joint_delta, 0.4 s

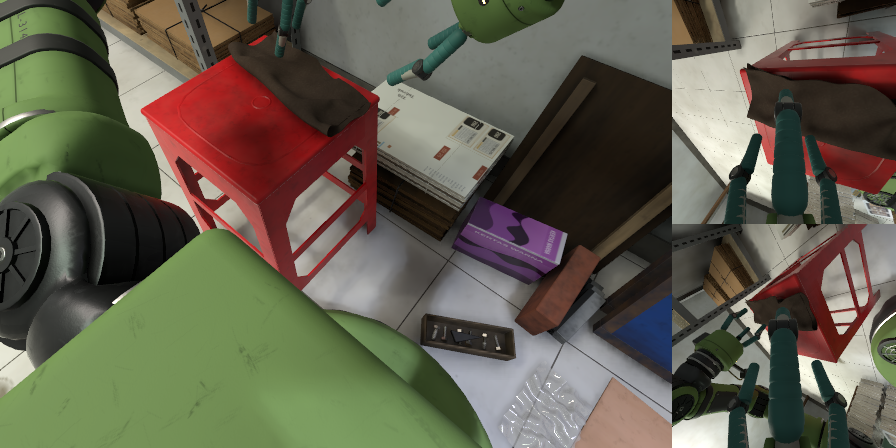R joints 107 5 -83 85 -69 55 -99, 426 219 559, 3 70 -71, 3 -71 -70, 80. L joints 116 68 -100 99 85 -115 48, 431 444 487, -5 34 -94, 37 -87 -33, 66. Torso joints 118. Camera 101 43 771, 38 33 -86, 65 -76 0

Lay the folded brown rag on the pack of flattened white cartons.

R590556513472572711456510 L519487496545634536775499 T501
